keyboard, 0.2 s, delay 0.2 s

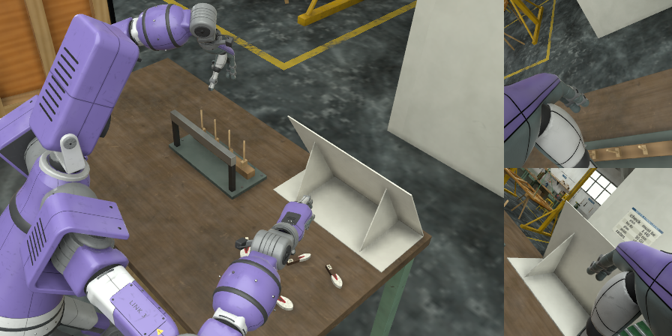R 129 981 883, 30 87 40, 30 -48 82, 96, tips 15 -12 123, 24 105 124, 6 106 125, -10 40 66. L -75 870 1354, -10 98 -18, -44 -21 -87, 96, tips 15 12 123, 24 -105 124, 6 -106 125, -10 -41 66. Base. Camera 1173, 1 67 75, 100 -2 0

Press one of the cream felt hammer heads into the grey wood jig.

R> a7 f12 s25 k6 e4 j5
